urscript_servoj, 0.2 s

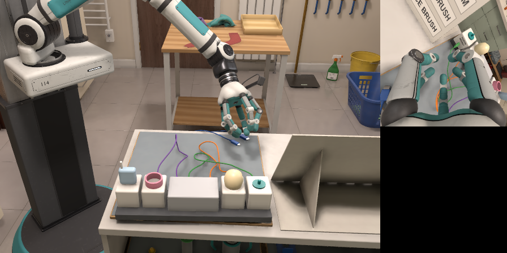R joints -38 50 83 108 -43 36, 726 314 980, 70 -27 -65, -48 -86 -16, 42, tips 0 -29 146, 27 -9 146, 17 23 147, -17 23 147, -28 -9 146. Torso joints 732. Base. Camera 1299 -414 1560, -64 56 -53, 67 75 0
servoj([-0.6631, 0.8778, 1.4467, 1.8847, -0.7501, 0.6321])
rq_move(187)
set_thumb([0.000, -0.029, 0.146])
set_index([0.027, -0.009, 0.146])
set_middle([0.017, 0.023, 0.147])
set_ring([-0.017, 0.023, 0.147])
set_little([-0.028, -0.009, 0.146])
set_torso([0.732])
set_base([0.000, 0.000, 0.0000])

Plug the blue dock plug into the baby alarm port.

servoj([-0.6914, 0.7718, 1.6250, 1.8312, -0.5705, 0.6252])
rq_move(186)
set_thumb([0.000, -0.029, 0.147])
set_middle([0.017, 0.024, 0.147])
set_base([0.000, 0.000, 0.0001])
